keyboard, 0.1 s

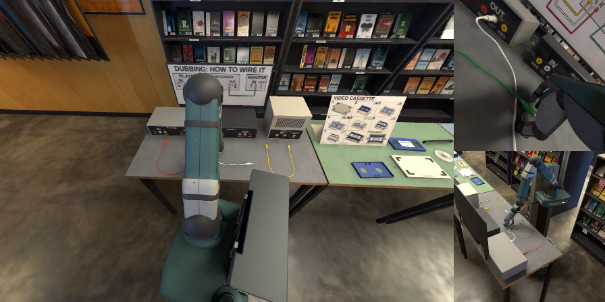R -62 753 585, -2 100 1, 8 0 100, 13, tips 17 27 107, 17 67 108, 6 43 75. Base. Head -75 52. Camera 750, 0 78 62, 100 0 0

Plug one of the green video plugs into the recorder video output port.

> f1 x7
